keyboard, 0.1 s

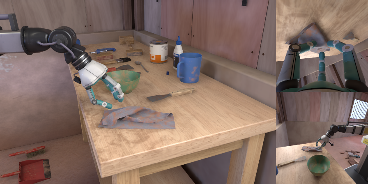R -87 320 689, 56 83 3, 74 -51 43, 34, tips 0 -25 147, 22 13 147, -22 12 146. Camera 378, -1 39 92, 100 3 0

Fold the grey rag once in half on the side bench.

> d1 w1
